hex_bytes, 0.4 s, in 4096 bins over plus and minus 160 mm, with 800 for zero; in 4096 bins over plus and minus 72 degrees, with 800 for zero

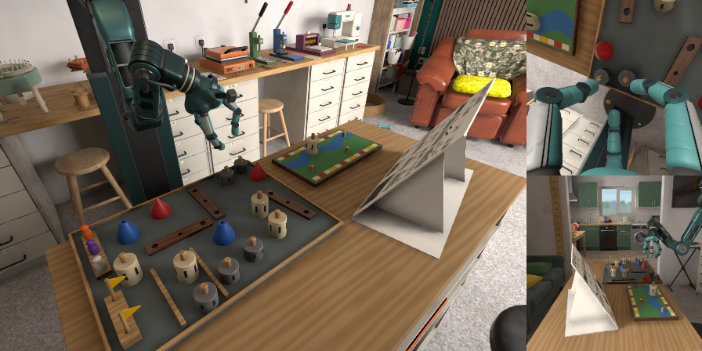R -110 322 664, 28 95 13, -86 31 -41, 50, tips 0 -33 152, 29 17 152, -28 16 152. Base. Camera 470, -1 56 83, 100 2 0

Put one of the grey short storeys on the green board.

80188C9B0800800800AAE800800800800800800800800800800800800
